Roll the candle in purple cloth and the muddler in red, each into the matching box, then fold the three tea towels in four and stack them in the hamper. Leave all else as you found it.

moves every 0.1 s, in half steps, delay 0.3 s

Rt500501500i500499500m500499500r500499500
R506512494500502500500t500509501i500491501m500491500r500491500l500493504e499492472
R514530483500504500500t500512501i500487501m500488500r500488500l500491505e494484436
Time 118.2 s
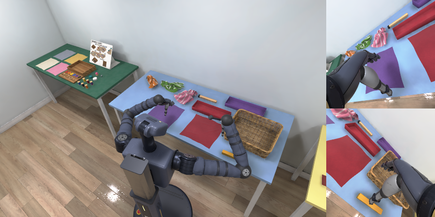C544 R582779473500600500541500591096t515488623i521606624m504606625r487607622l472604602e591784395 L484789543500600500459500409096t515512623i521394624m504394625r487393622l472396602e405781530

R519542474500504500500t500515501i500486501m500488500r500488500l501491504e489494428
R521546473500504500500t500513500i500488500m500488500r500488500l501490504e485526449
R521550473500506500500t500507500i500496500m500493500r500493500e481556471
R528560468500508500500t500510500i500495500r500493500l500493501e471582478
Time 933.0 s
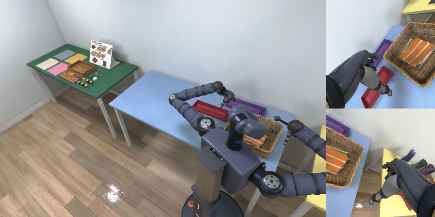C544 R669762432500600500579500561071t515488623i515604624m507544574r490540566l478539560e684725343 L597762518500600500411500454072t515512623i515395624m506456575r490460566l478461560e500742518

hold
hold
hold
hold
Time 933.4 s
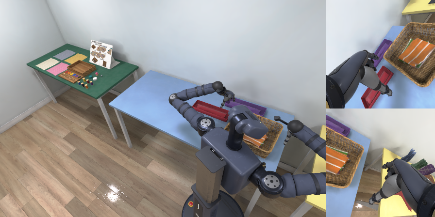C544 R669762432500600500579500561071t515488623i515604624m507544574r490540566l478539560e684725343 L597762518500600500411500454072t515512623i515395624m506456575r490460566l478461560e500742518

hold
hold
hold
hold
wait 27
done
